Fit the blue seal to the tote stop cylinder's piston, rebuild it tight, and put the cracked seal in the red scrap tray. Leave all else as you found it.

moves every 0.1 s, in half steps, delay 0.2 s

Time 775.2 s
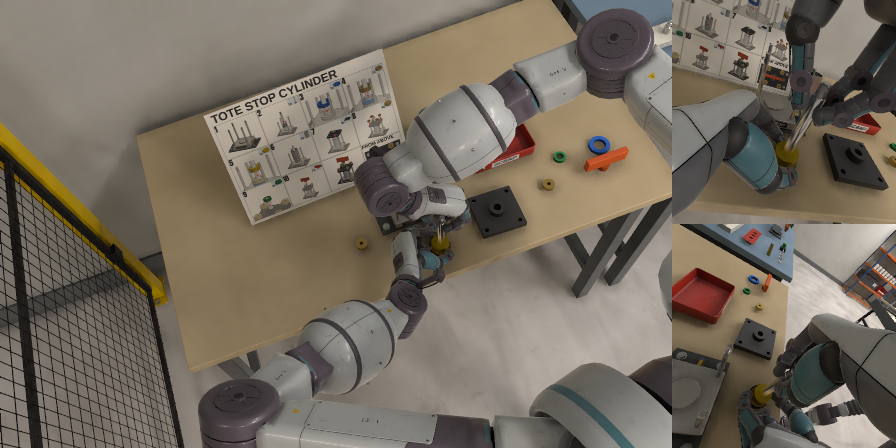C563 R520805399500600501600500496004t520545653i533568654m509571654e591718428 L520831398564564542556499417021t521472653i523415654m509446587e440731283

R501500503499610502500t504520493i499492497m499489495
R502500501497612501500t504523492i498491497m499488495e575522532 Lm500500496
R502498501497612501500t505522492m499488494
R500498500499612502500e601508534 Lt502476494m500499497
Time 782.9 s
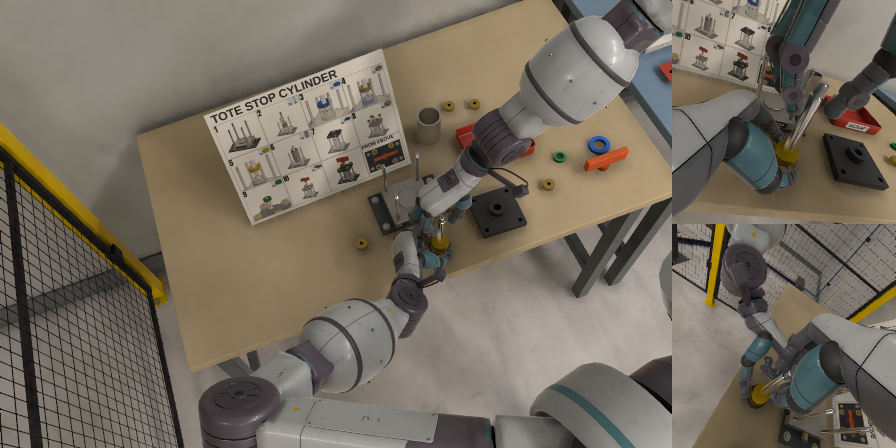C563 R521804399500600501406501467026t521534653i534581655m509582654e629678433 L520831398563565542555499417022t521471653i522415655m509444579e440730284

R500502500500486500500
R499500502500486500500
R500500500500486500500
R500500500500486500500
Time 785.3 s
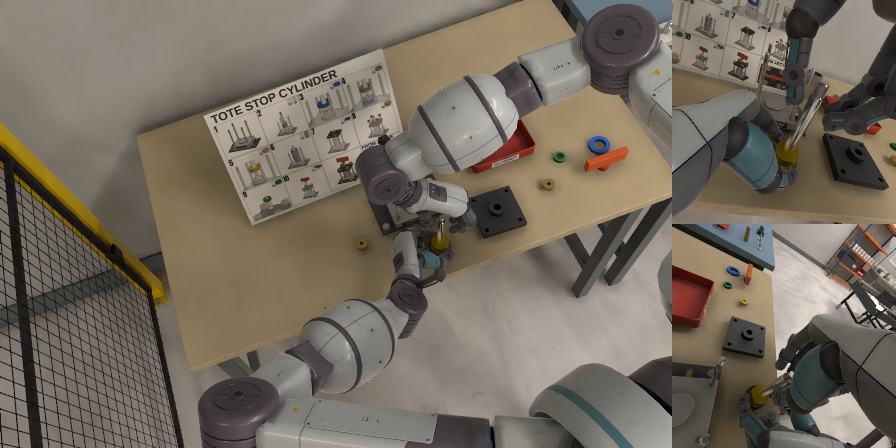C563 R521804398500600499600500508026t521534653i534581655m509582654e592714428 L520831398564565542555499417022t521472653i522415655m509444579e440730284

hold
R500500500
Rt500503500i500497500m500497500
R500502500t500504500i500495500m500495500
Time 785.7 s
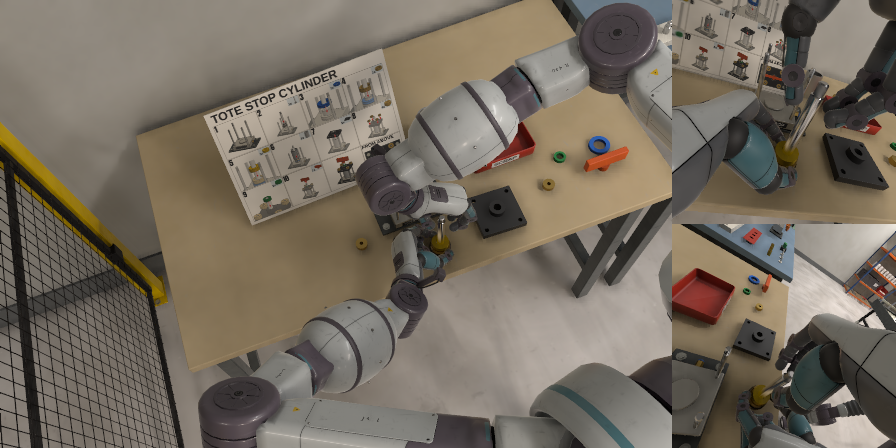C563 R521804399499600500600500509026t521534653i534581655m509581654e591714427 L520831398564565542555499417022t521472653i522415655m509444579e440730284

Rt500504500i500495500m500495500
Rt500504500i500495500m500495500
Rt500504500i500495500m500495500
Ri500495500m500495500
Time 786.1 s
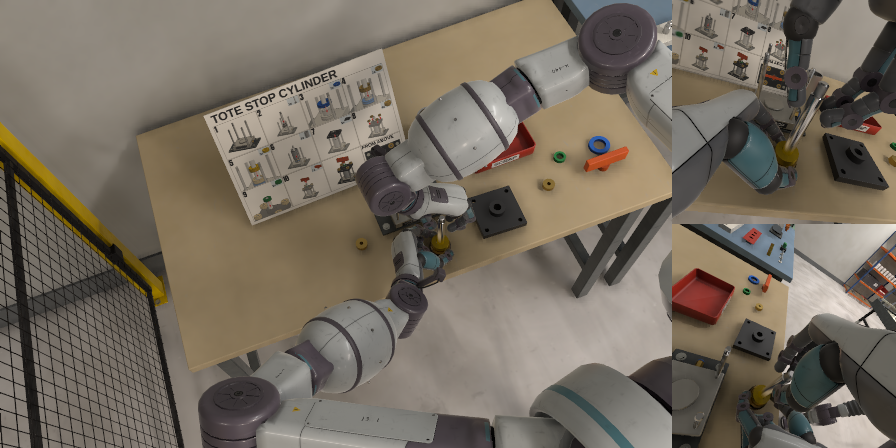C563 R521804399499600500600500509016t522539653i534576655m509576654e591714427 L520831398564565542555499417022t521472653i522415655m509444579e440730284

Rt500499500i500495500m500495500
Ri500495500m500495500
Ri500494500m500495500
Ri500498500m500495500
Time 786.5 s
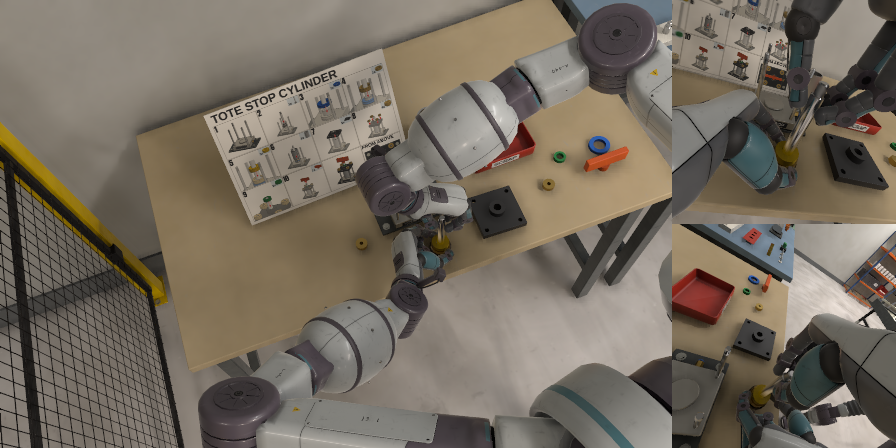C563 R521804399500600500600500509009t522539653i534569655m509569655e591714427 L520831398564565542555499417022t521472653i522415655m509444579e440730284

Rt500509498i499496498m500497498
Rt501518495i498493496m499494496
hold
R500500500m499494496
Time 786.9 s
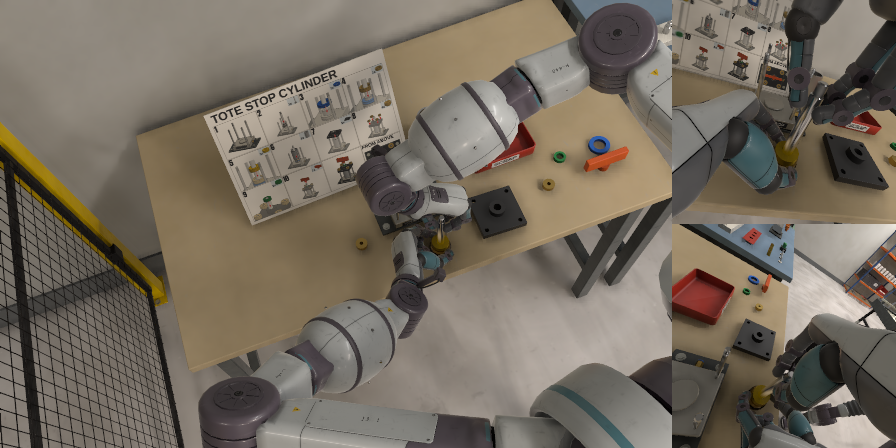C563 R521804399499600500600501509004t521542653i534567654m509567654e591714427 L520831398564565542555499417022t521472653i522415655m509444579e440730284

R500500500500522500500t502515496i498491498m500493497e504502502
R502500501500562500500i498491497
R502500501500592500500t502515495e532526518
R501500503498602499500t503518494i497490496m499491496e544524523
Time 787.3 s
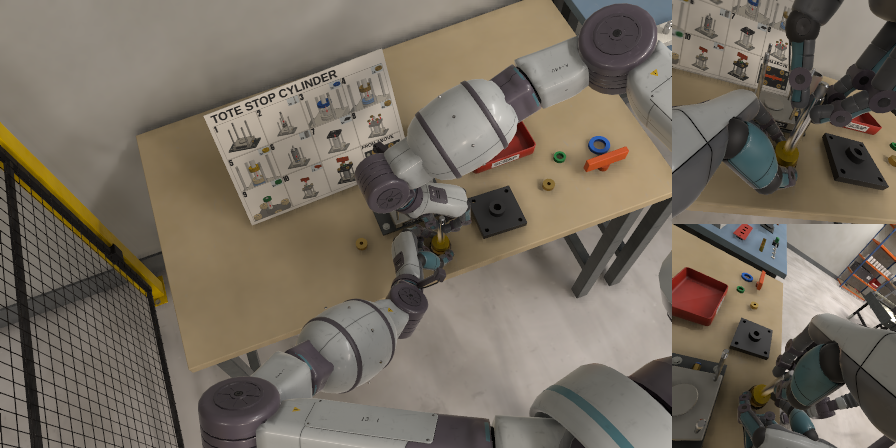C563 R521804398500600501598501480003t520543653i534566654m509567654e592716428 L520831398564565542555499417022t521472653i522415655m509444579e440730284

R499500502497604501500t504521493i497489496m499489495e560520528 L499500502
R499500502497606501500t505522493m499488495
R499502502499606502500e586514532
R501502503499604502500e593504531
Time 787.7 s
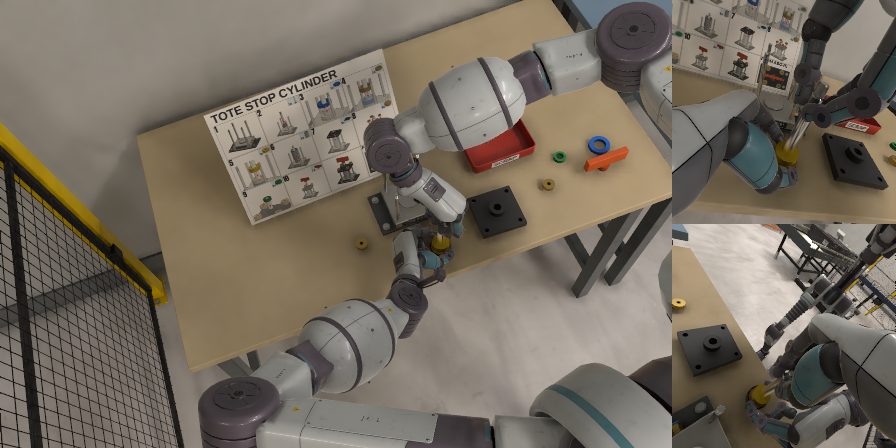C563 R521804398501600501556500417003t520543653i534566654m509567654e604720434 L520831398564565542555499417022t522472653i523415655m509444579e440730284

R501502503499604502500t506522492m499488494e599498529
R502502501497604503500e608494527
R502502501498604504500
R503502503499604502500e600464514
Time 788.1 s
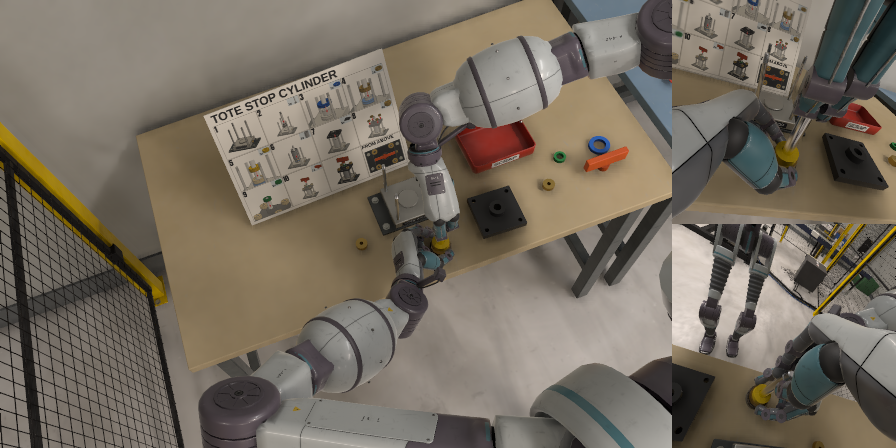C563 R521804398501600501493501400003t520543653i534566655m509567655e623719440 L520831398564565542555499417022t522472653i523415655m509444579e440730284

R501502503499596502500
R502502501498580504500e552438500
R503502499498568504500
R502502501501558503500
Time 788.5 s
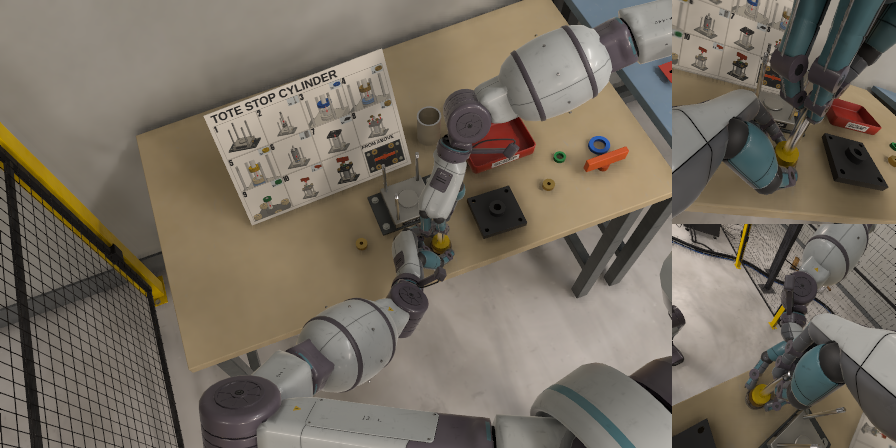C563 R521804399501600500427501432003t520543653i534566655m510567655e638709441 L520831398564565542555499417022t522472653i523415655m509444579e440730284

R500502500502540501500e489420485
R500502500500526500500
R502502501500522500500t507523492i497489495m498488494
R500502500500520500500e474432480
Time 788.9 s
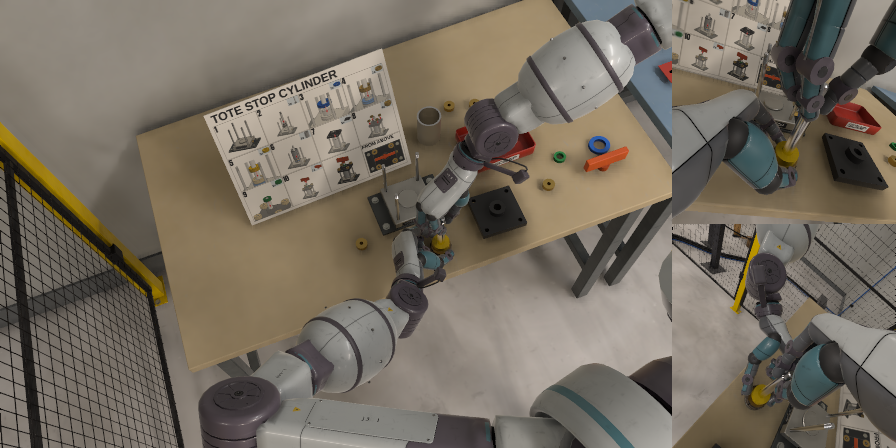C563 R521804399500600500412500453003t520543653i534566655m510567655e637694439 L520831398564565542555499417022t521472653i523415655m509444579e440730284

R500502500500518500500
R498502499502518501500
R503502499501520498500e444414459
R503502499499520497500e477464482
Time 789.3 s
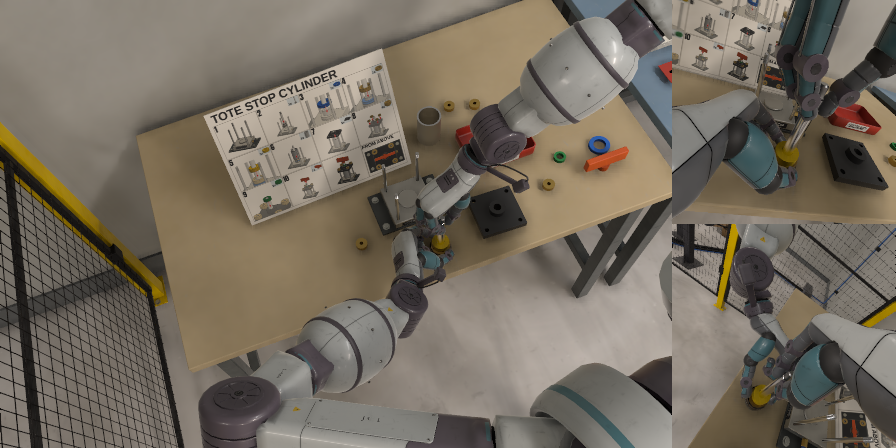C563 R521804399500600500406500466002t520543653i534566654m508566654e630679433 L520831398564565542555499417022t521472653i523415655m509444579e440730284

R500502500501518498500e517522512
R501502503502520501500 L501502503
R501502503500532500500
R501502503500548500500
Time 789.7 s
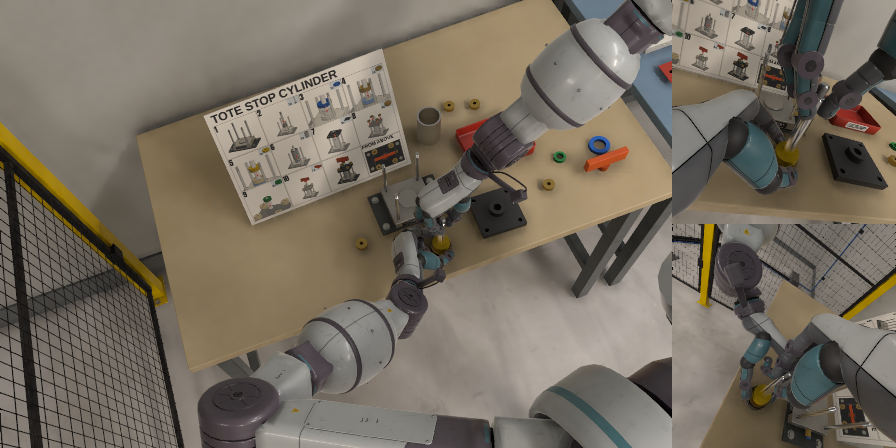C563 R521804398501600500402501480002t521543653i534566654m508566654e631680434 L520831398564565542555499417022t522473653i523416655m509444579e440730284

R499502502502560501500e544600530 Le499498502
R497502501502570501500
R497502501502582501500t503522492i497489496m500490495e485568511
R497502501502594501500
